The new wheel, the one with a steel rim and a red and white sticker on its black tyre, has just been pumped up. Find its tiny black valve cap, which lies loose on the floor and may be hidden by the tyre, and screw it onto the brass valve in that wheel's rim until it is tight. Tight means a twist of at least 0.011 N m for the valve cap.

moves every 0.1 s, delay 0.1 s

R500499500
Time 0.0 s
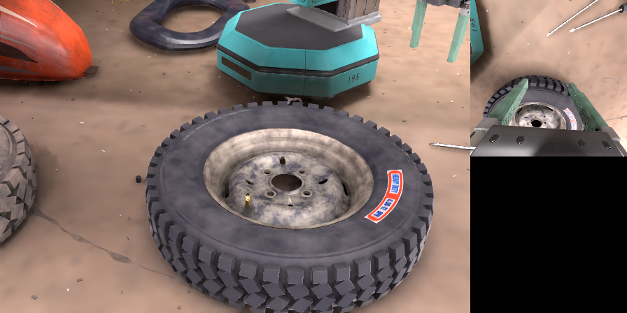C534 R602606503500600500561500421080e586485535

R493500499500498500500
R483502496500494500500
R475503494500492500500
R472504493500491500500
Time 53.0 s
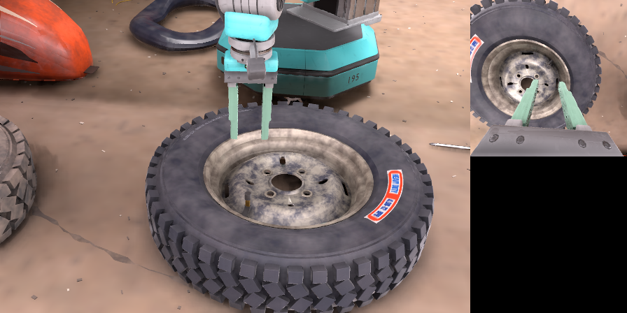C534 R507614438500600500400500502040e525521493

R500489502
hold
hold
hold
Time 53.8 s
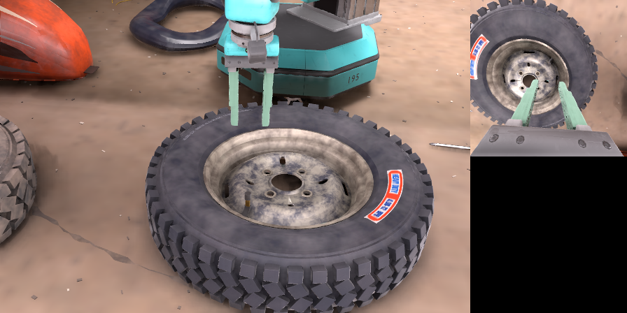C534 R507610439500600500400500502040e525520494

R500499501
hold
hold
hold
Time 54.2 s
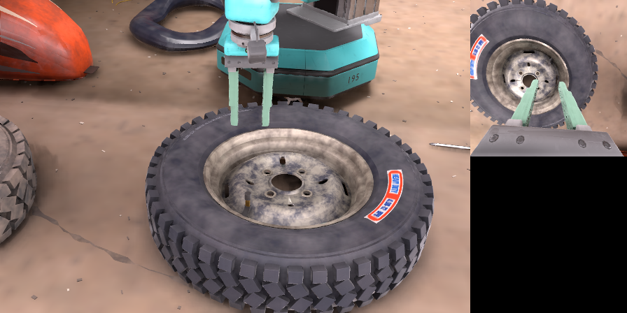C534 R507610439500600500400500502040e525520494

done
